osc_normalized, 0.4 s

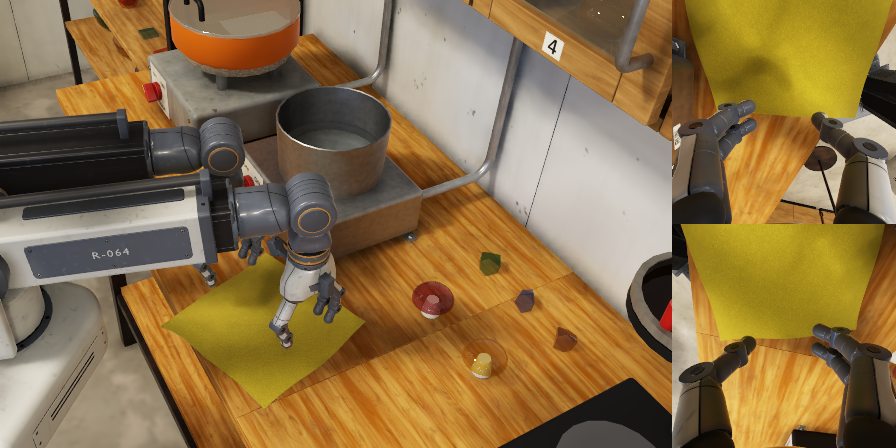R 239 -558 76, 1 0 -100, 88 -47 1, 62, tips 0 -40 145, 12 39 146, -12 39 146. L 328 -400 70, 1 -1 -100, -89 46 -1, 61, tips 0 40 145, 12 -39 147, -12 -39 147. Camera -507 -753 967, 73 16 -66, 26 -96 6

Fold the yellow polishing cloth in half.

[0.014, -0.008, -0.076, 0.000, 0.000, 0.000, 0.02, 0.000, 0.000, 0.000, 0.000, 0.000, 0.000, 0.000, 0.000, 0.000, 0.008, -0.002, -0.071, -0.004, -0.013, -0.009, 0.03, 0.000, 0.000, 0.000, 0.000, 0.000, 0.000, 0.000, 0.000, 0.000]
